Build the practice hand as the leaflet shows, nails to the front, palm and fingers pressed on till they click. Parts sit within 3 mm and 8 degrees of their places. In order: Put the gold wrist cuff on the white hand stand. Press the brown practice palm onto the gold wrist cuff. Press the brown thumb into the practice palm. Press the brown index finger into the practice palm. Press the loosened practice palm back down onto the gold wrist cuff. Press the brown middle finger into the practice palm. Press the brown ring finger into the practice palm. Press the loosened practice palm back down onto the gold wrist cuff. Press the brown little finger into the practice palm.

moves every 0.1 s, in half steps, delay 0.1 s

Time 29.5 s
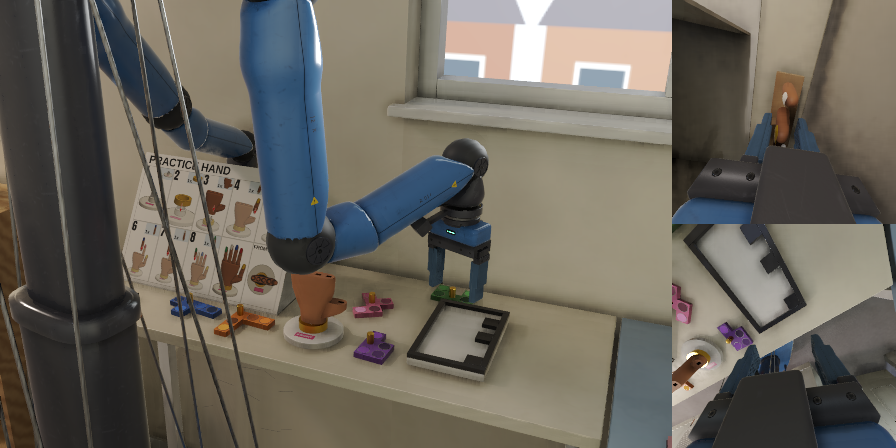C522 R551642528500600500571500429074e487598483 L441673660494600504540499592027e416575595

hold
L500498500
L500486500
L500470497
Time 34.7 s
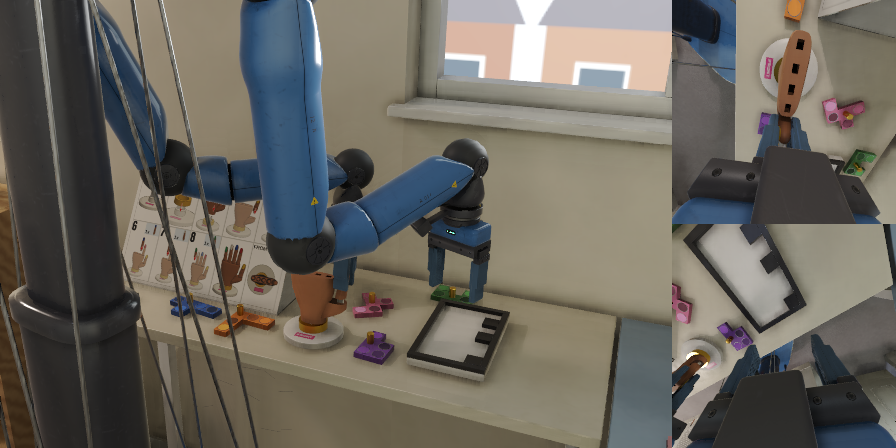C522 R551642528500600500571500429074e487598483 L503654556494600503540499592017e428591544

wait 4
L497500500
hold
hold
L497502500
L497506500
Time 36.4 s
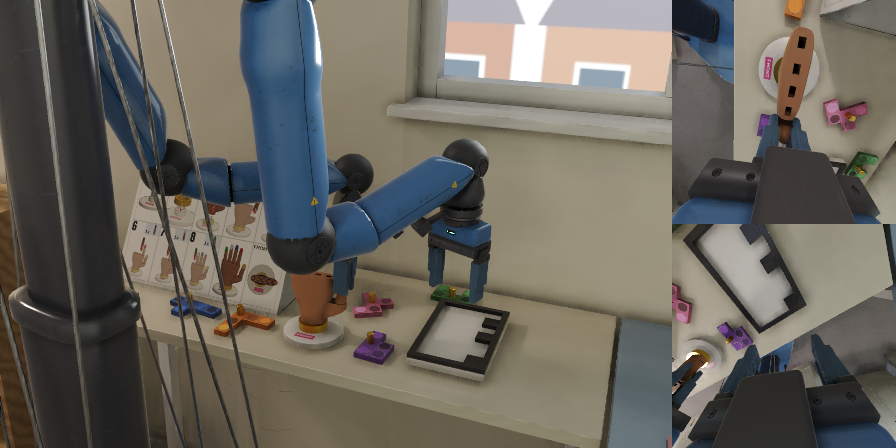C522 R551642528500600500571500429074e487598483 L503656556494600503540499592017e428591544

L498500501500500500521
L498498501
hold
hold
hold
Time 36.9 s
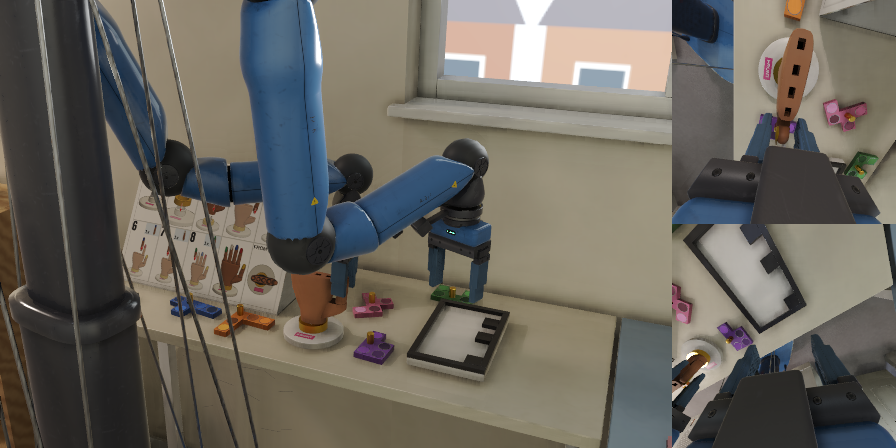C522 R551642528500600500571500429074e487598483 L502656556494600503540499592038e427591544

hold
hold
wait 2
L500482500
L500464500
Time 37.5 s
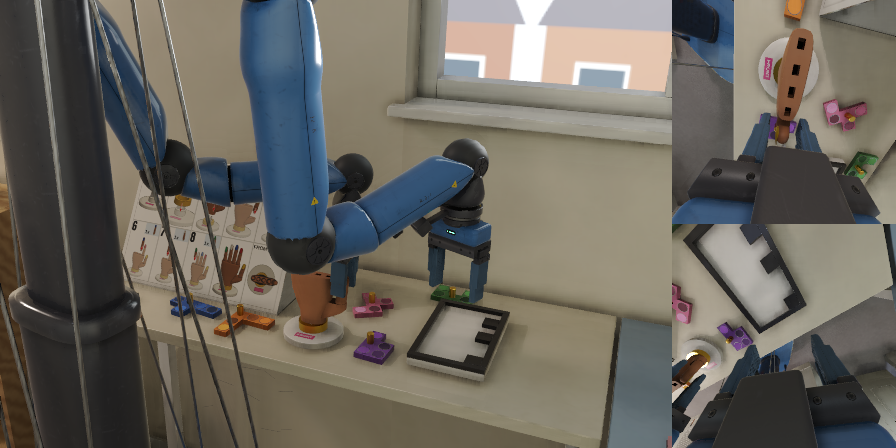C522 R551642528500600500571500429074e487598483 L502656556494600503540499592038e427591544

L498454507500506500500
L497452520501518502500
L498460550501544502500
L498470580498570501500
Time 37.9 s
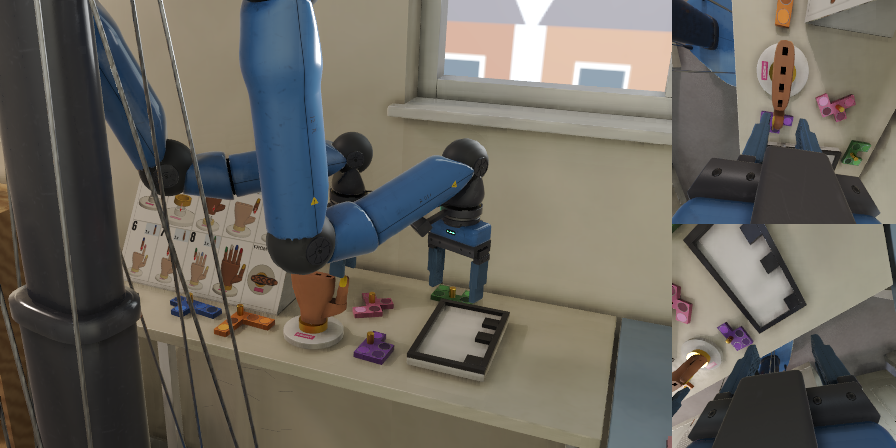C522 R551642528501600500571500429074e487598483 L502646560495600504550499587038e427591544

L496474596498584501500
L498472602500590500500
L497472605500592500500
L499472607503594500500
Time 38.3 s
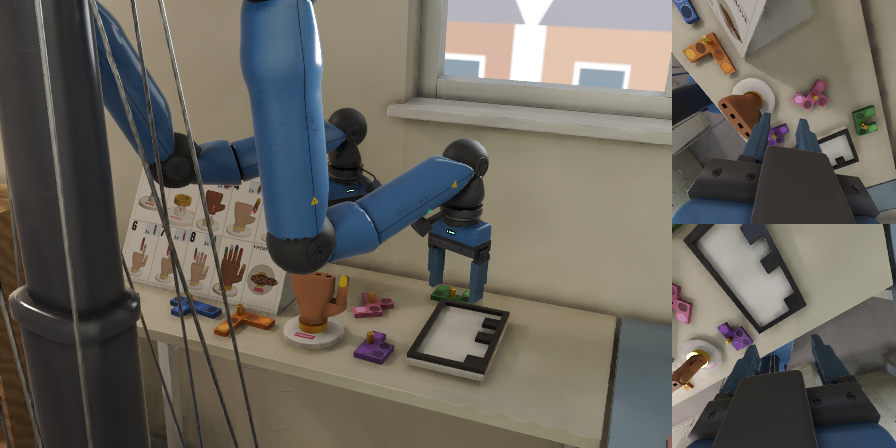C522 R551642528500600500571500429074e487598483 L502640582498600506592499539038e429590551

L500472606503594500500
L500472603500594500500
L494478598500594500500
L485482592502594499500
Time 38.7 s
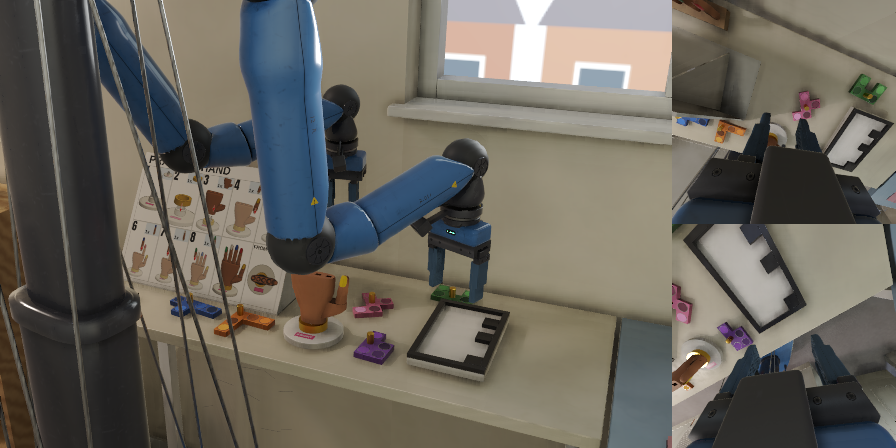C522 R551642528501600500571500429074e487598483 L502634605503600506595499468038e432586561

L467484585502594499500
L451486580503594500500
L440496573503594500500
L436512564500594500500
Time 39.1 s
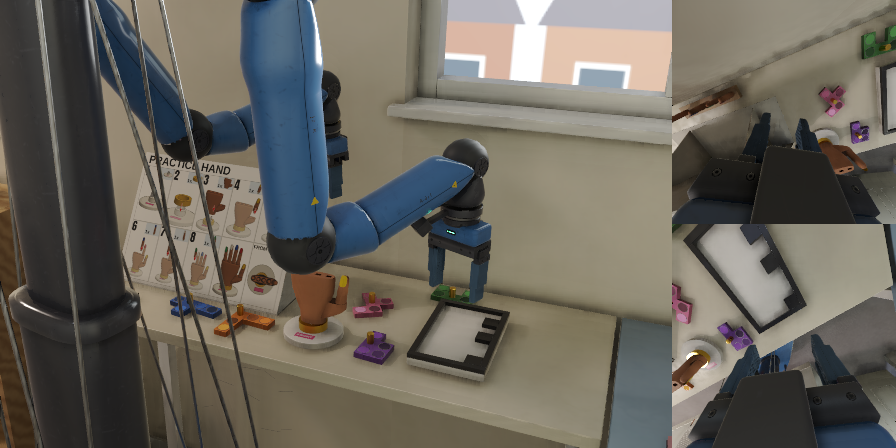C522 R551642528500600500571500429074e487598483 L494631624507600503550499413038e431584570

L435530557500592500500
L436544551500590500500
L435560550501578502500
L435570550503562500500
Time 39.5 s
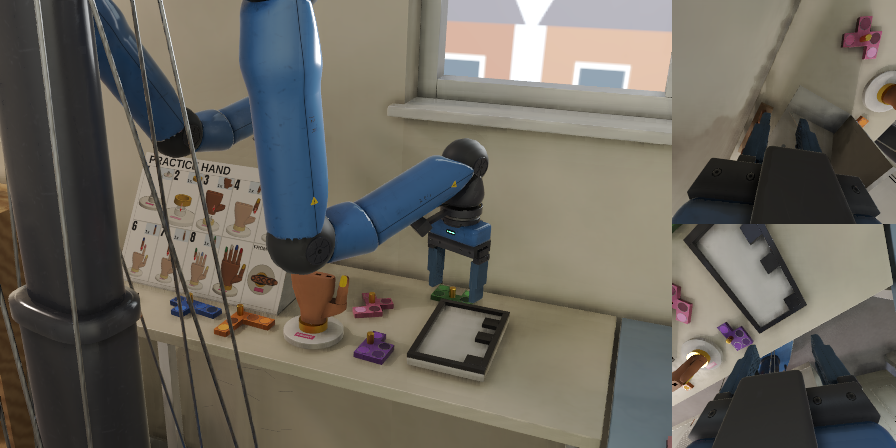C522 R551642528500600500571500429074e487598483 L480639637507600497483499402038e425584576

L441574548502536499500
L452570542500514500500
L469554529
L487538513
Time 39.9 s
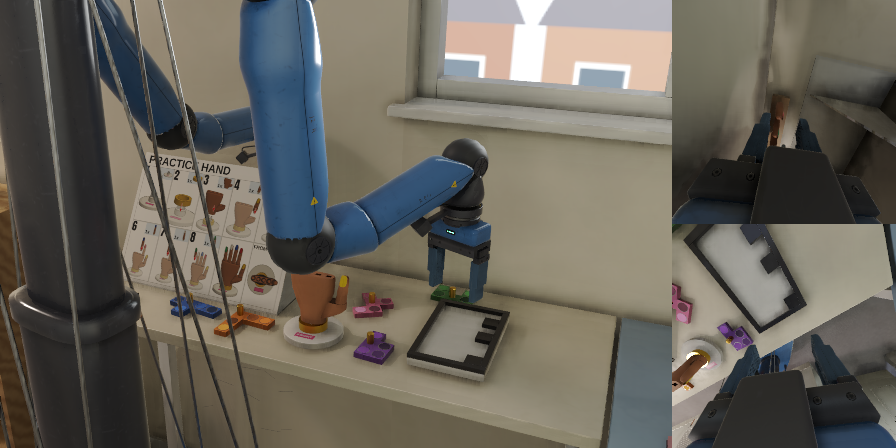C522 R551642528501600500571500429074e487598483 L468655647507600495460498408038e421582583

L498520504
hold
hold
L499498498
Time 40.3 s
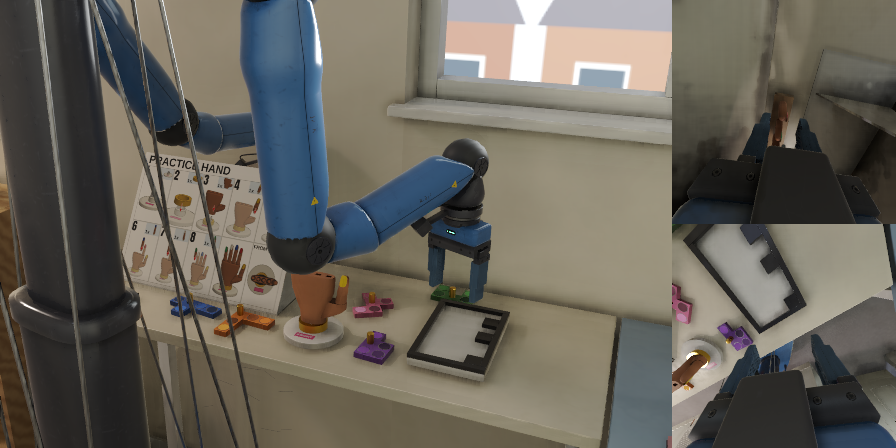C522 R551642528500600500571500429074e487598483 L468658648506600496460499408038e421581585

L499502498
L500512500
L502526503
L502540503503500500500
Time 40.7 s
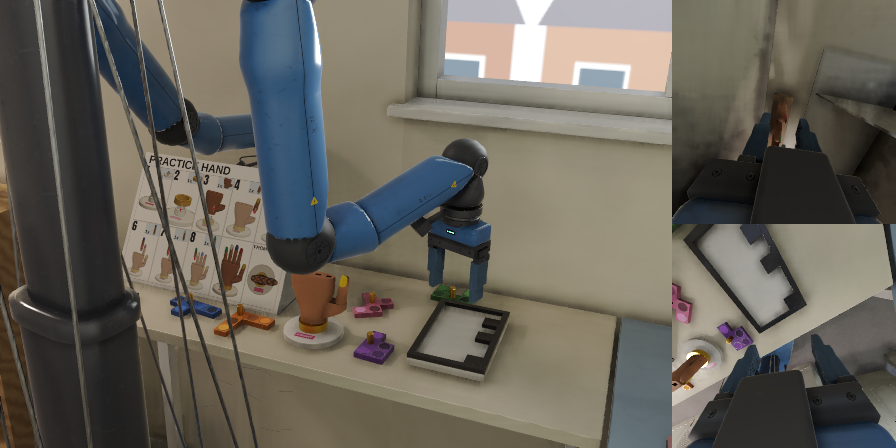C522 R551642528501600500571500429074e487598483 L467661648506600496461499408038e421580585

L501550504
L501544504
L501528504
hold
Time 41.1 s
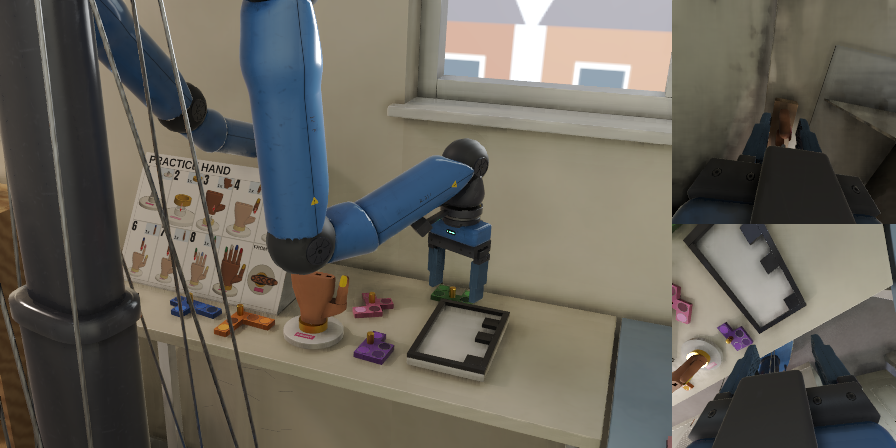C522 R551642528501600500571500429074e487598483 L468670649506600497461500408038e425575590

L499502498
hold
hold
L500498500500500500462
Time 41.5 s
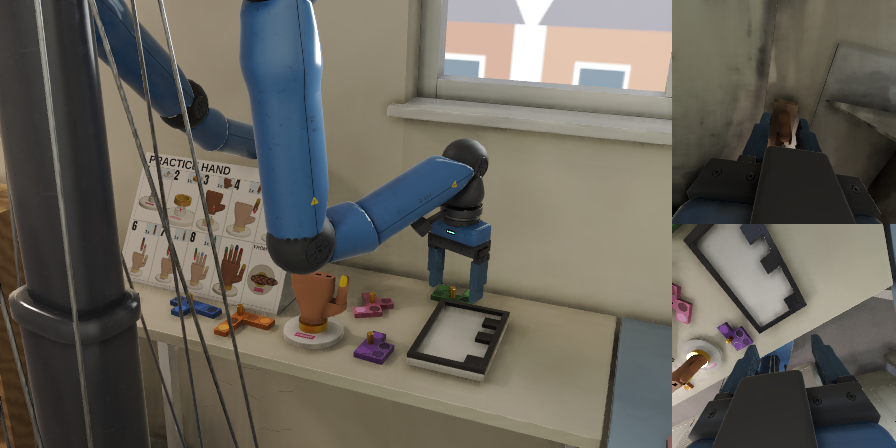C522 R551642528501600500571500429074e487598483 L468671649506600497461500408038e426574591

hold
hold
L500500500
hold
hold
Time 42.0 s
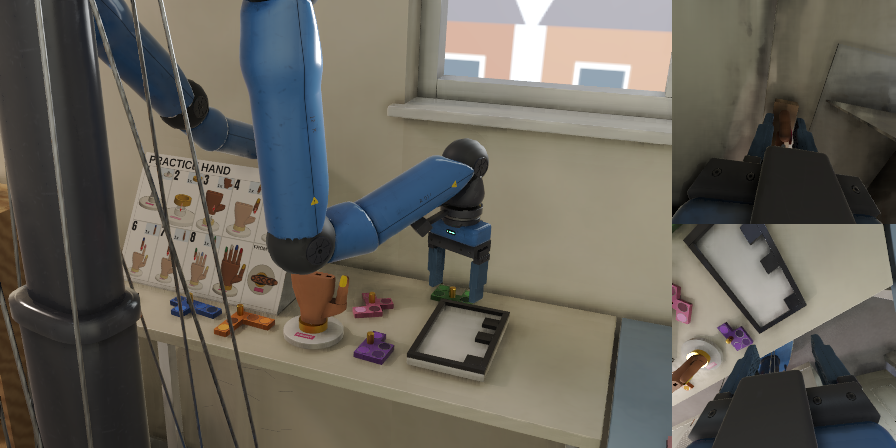C522 R551642528500600500571500429074e487598483 L468671649506600497461500408023e426574591

hold
hold
L500498500
L500486500
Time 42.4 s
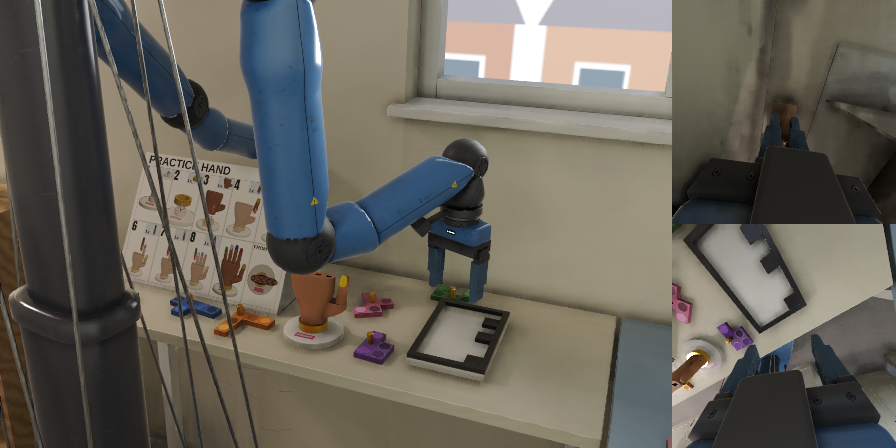C522 R551642528501600500571500429074e487598483 L468671649506600497461500408014e426574591

L499470498
L504458495
L512448489
L532438476
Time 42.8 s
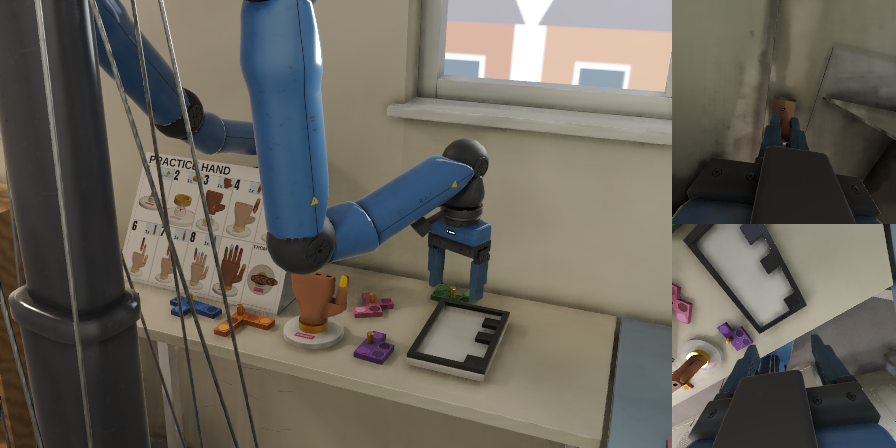C522 R551642528500600500571500429074e487598483 L468665649506600497461500408014e423578587

L552432460
L569428452
L575426450
L574424449
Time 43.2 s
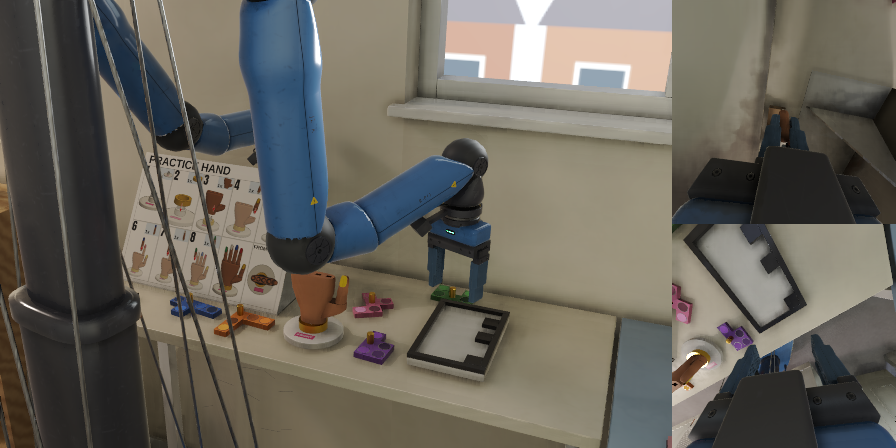C522 R551642528501600500571500429074e487598483 L478650641506600498461500408014e425582580

L572426445
L565440430
L556458412
L537476394
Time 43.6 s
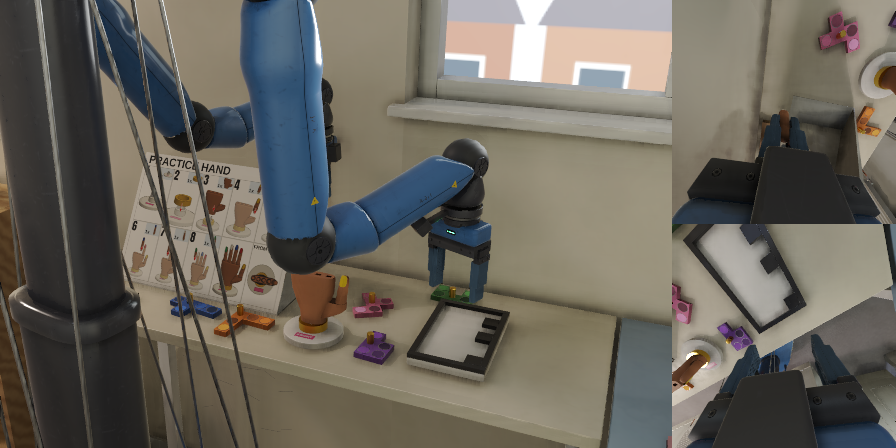C522 R551642528500600500571500429074e487598483 L494635628506600498461500408014e431582575

L517492381
L503500379
L497502381
L494504384
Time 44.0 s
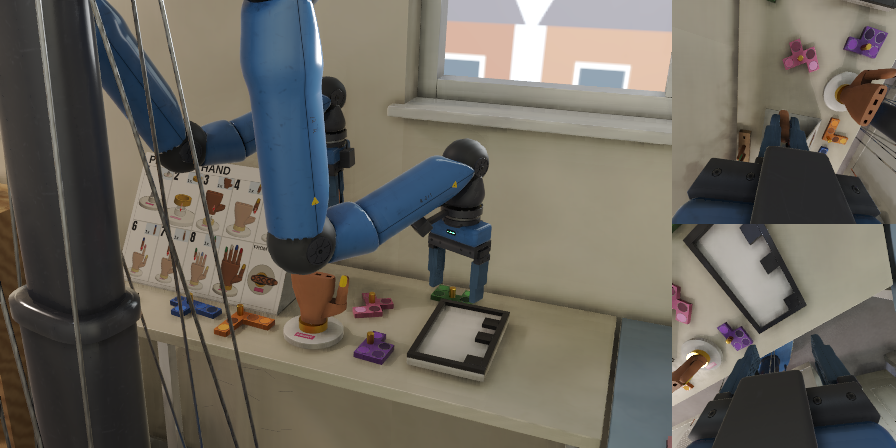C522 R551642528500600500571500429074e487598483 L499632602506600498461500408014e428588561

L494504386
L492504388
L491504389
L493506402
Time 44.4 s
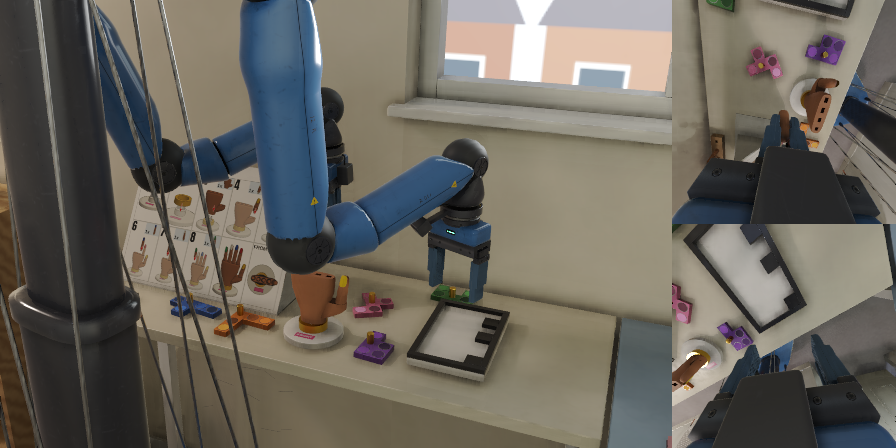C522 R551642528500600500571500429074e487598483 L497632577506600498461500408014e421593550

L496508422
L498518451
L500526480
L501520494
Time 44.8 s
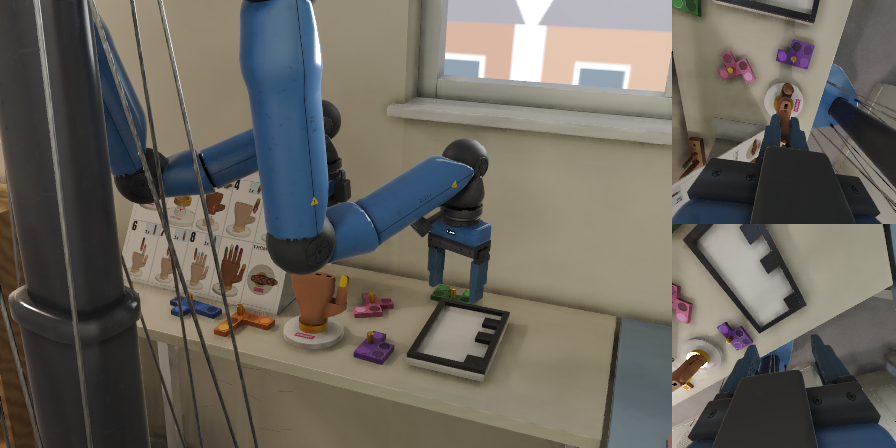C522 R551642528501600500571500429074e487598483 L496634560506600498461500408014e416595544

hold
hold
hold
L500498500498500501500
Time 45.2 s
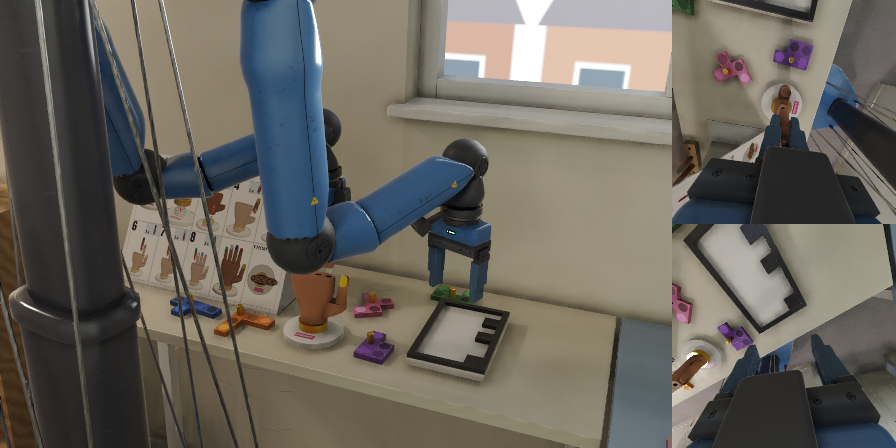C522 R551642528500600500571500429074e487598483 L496637559506600497461500408014e416595544

hold
hold
hold
L498504501
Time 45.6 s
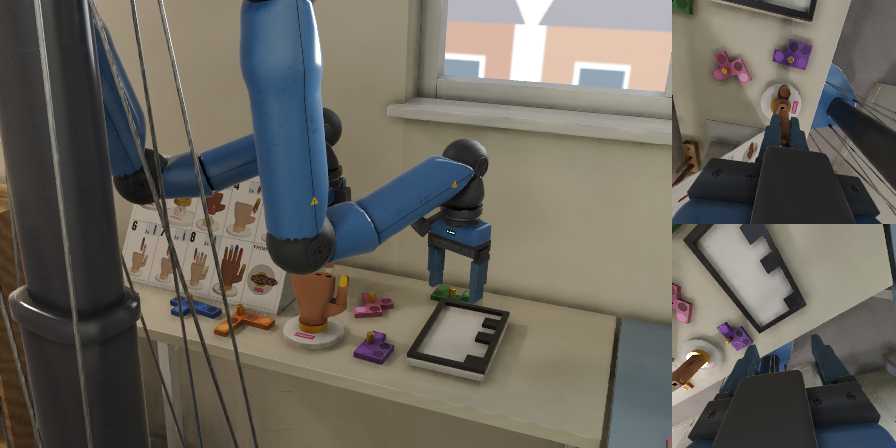C522 R551642528501600500571500429074e487598483 L496637559506600496461499408014e416595544

L497508502502500499500
L498510501
L500508500
L500508500
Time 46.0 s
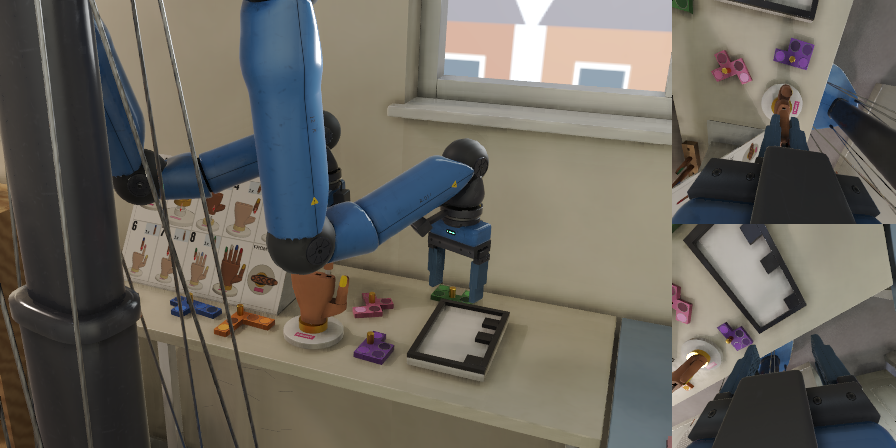C522 R551642528500600500571500429074e487598483 L496638559506600497461500408014e415595544

L500508500
hold
hold
L500500500
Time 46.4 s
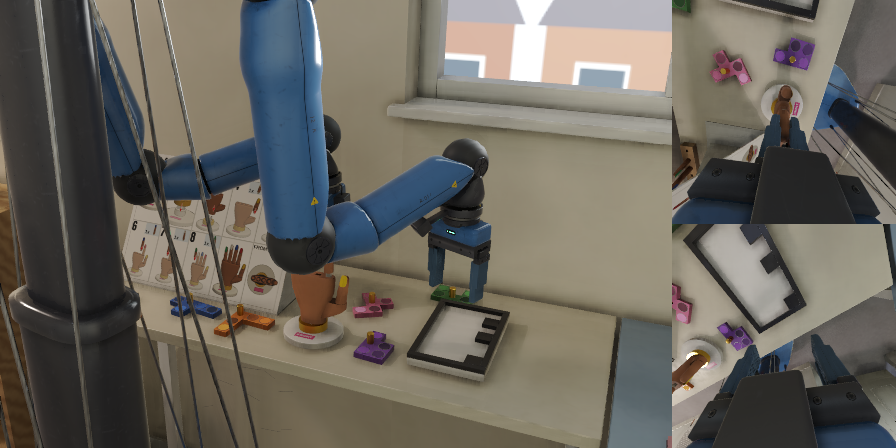C522 R551642528501600500571500429074e487598483 L496640559506600497461500408014e415595544

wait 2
L500502500
L498506501
L498508501
L498508501
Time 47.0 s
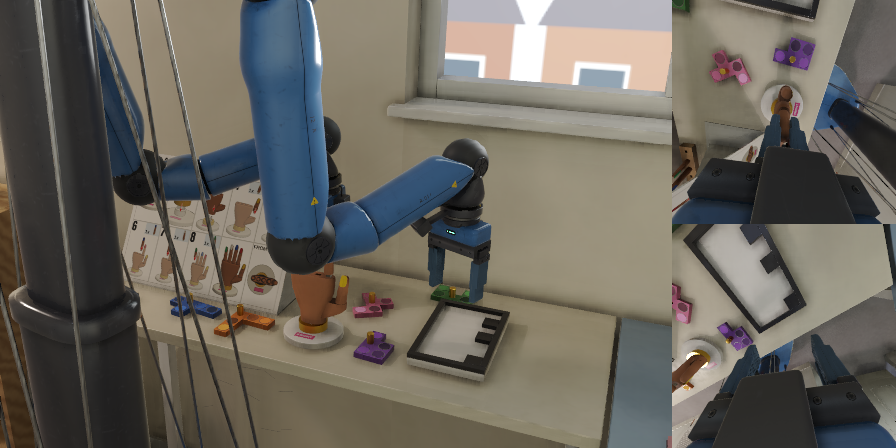C522 R551642528500600500571500429074e487598483 L496641559506600497461499408014e415595544

L498510501
L499510498
hold
hold
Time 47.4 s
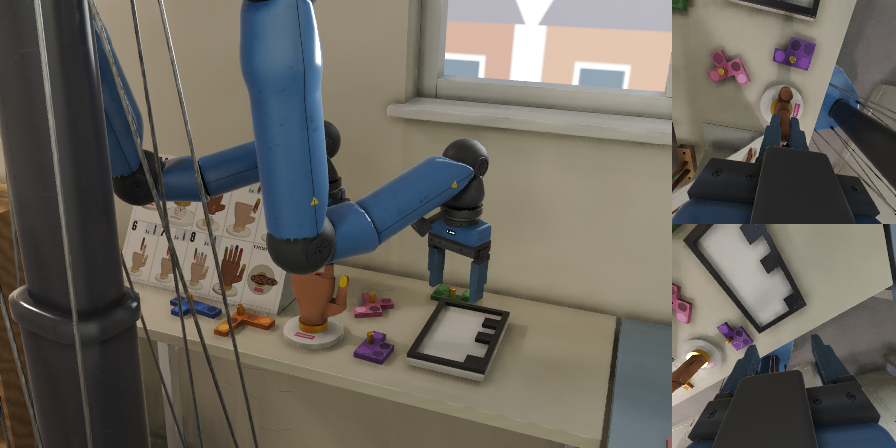C522 R551642528501600500571500429074e487598483 L496643559506600497461500408014e415596544

L498504501500500500524
hold
L500506500
hold
hold
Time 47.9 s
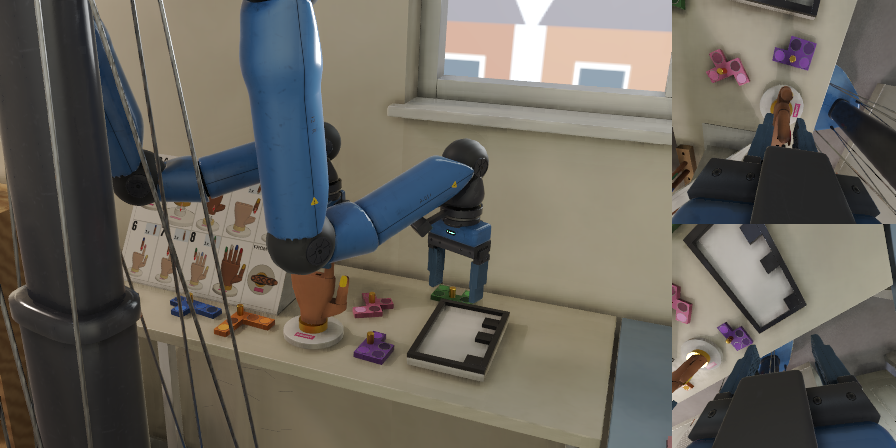C522 R551642528500600500571500429074e487598483 L496643559506600497461499408037e415596544

hold
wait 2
L489508506500500503508
L477518513502498506500
L468526514503498508500
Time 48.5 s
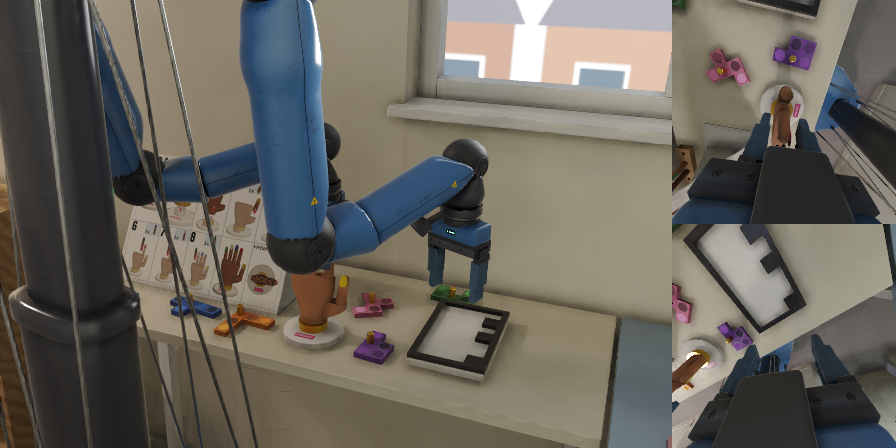C522 R551642528501600500571500429074e487598483 L495644560505600497461499408038e414596544

L464528515503500508500
L470528513502500506500
L482526506
L493514500
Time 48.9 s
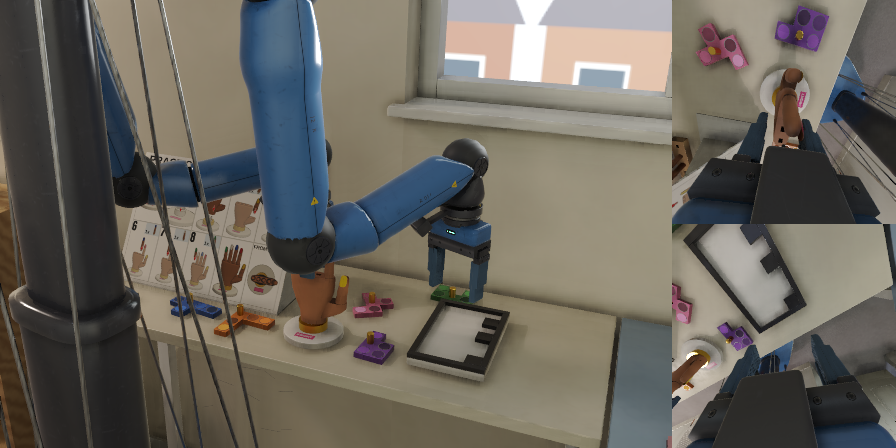C522 R551642528501600500571500429074e487598483 L488650563500600499461499408046e410597543

L497504500
L500500500
hold
L500500500500500500460
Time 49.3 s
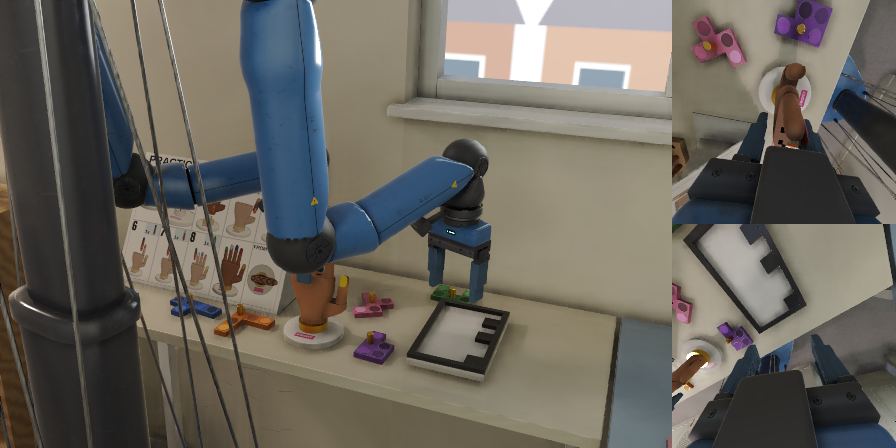C522 R551642528500600500571500429074e487598483 L487652563500600499461499408046e409597543

L500500500500500500460
L500498500500500500460
hold
L500500500500500500464
hold
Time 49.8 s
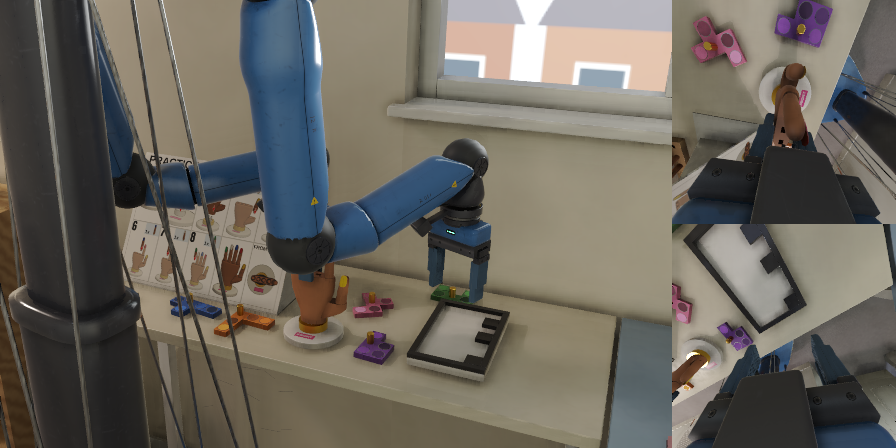C522 R551642528501600500571500429074e487598483 L487652563500600499461499408026e410597543

hold
hold
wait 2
L500500500500500500521
L500498500
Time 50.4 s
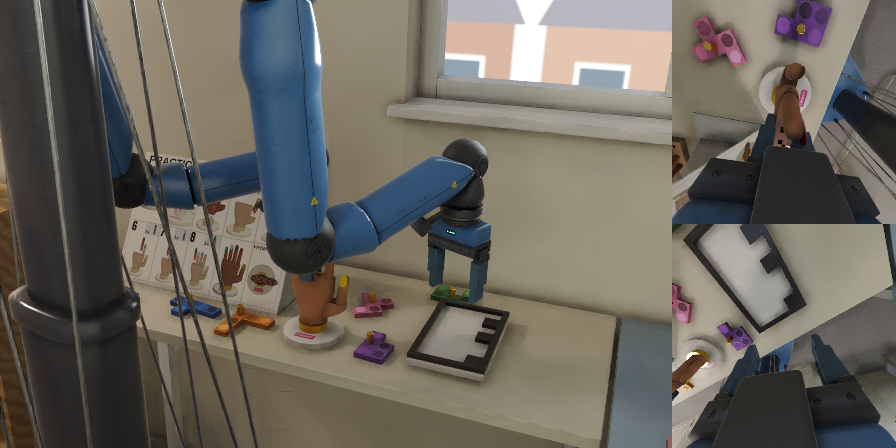C522 R551642528501600500571500429074e487598483 L487652563500600499461499408026e409597543

hold
hold
hold
hold
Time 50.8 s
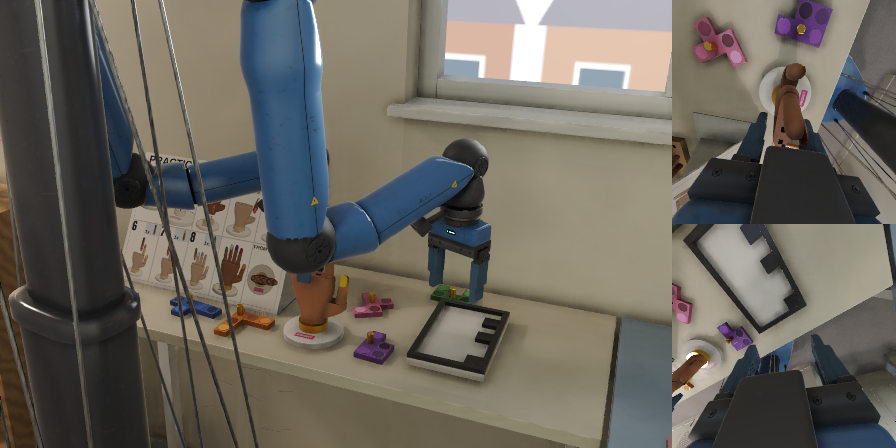C522 R551642528501600500571500429074e487598483 L487652563500600499461499408047e409597543

hold
L485492507
L467486513
L452480519
L445476524
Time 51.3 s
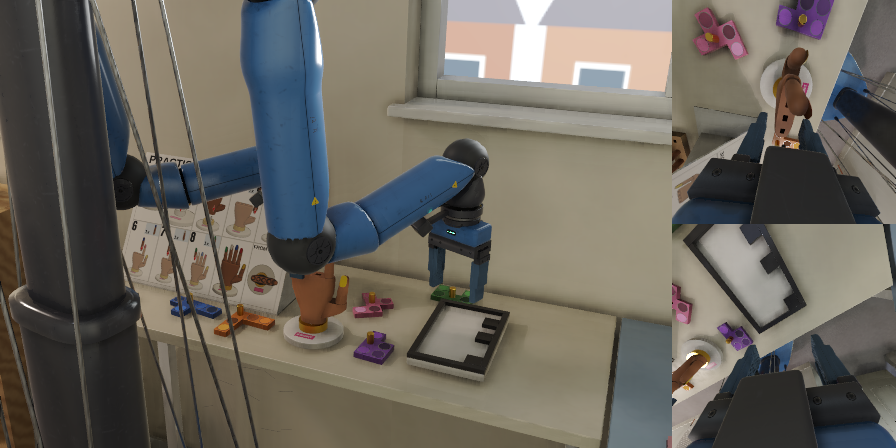C522 R551642528500600500571500429074e487598483 L483650565500600499461499408047e406597543

L453476528
L471480535
L502480549
L535480566
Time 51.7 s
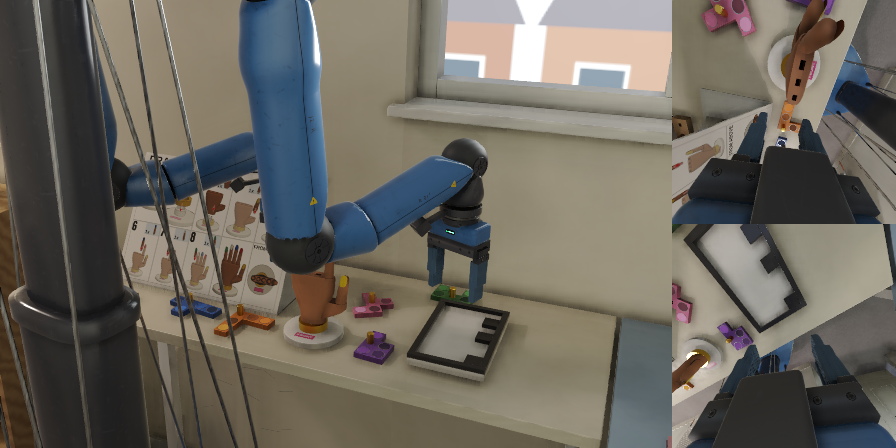C522 R551642528501600500571500429074e487598483 L474645572500600499461499408047e400598542

L553478583500500500500
L560474592500500500492
L560474595499500498500
L560474595
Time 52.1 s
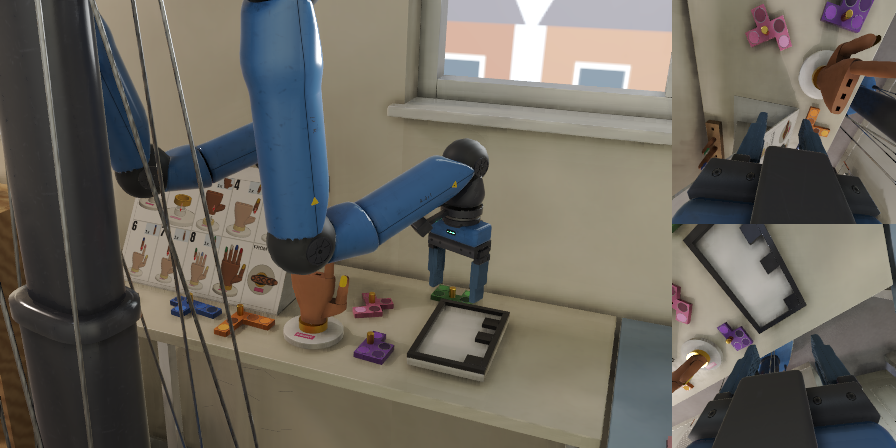C522 R551642528500600500571500429074e487598483 L487640591500600498461499408047e415595551

L557470595
L550470595502500499500
L527480598500500497500
L498492600499500496500
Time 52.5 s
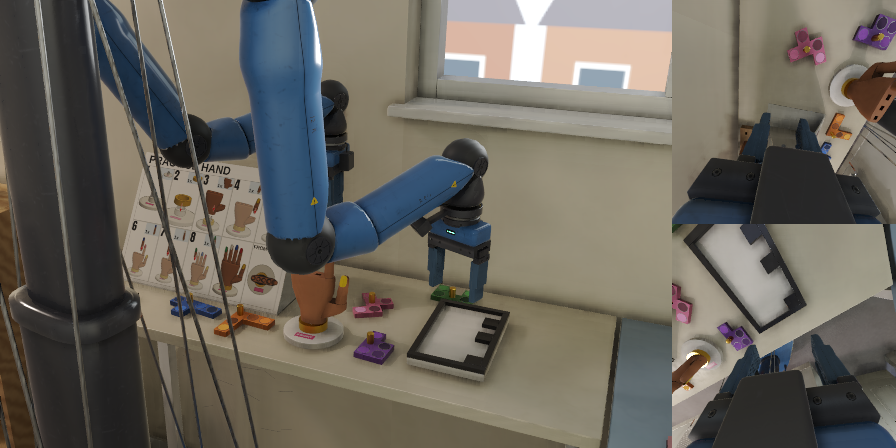C522 R551642528501600500571500429074e487598483 L498634612501600498461498408039e431585566

L459506594
L428518583502500496500
L411528571
L405534560500502497500
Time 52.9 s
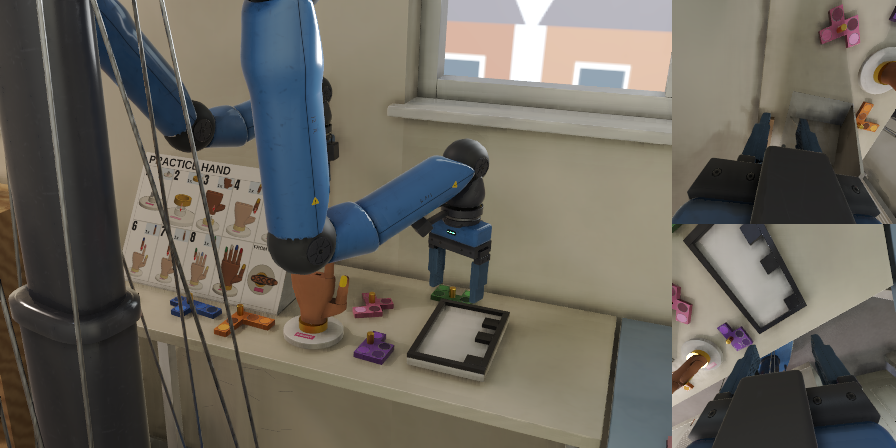C522 R551642528500600500571500429074e487598483 L488636633504600497461499408039e430581576

L404538548
L403544544
L407546546
L410544551500500500500
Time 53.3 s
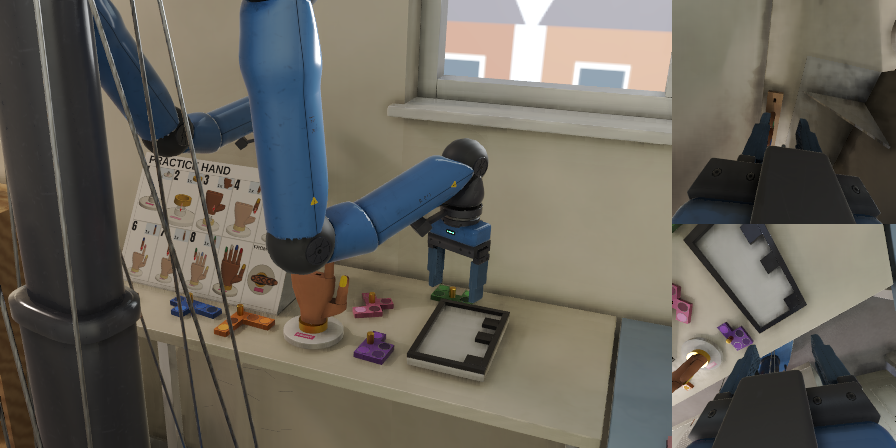C522 R551642528500600500571500429074e487598483 L466645644505600497460499408039e420584579

L420538551
L433534544
L456530528500500500500
L479524516
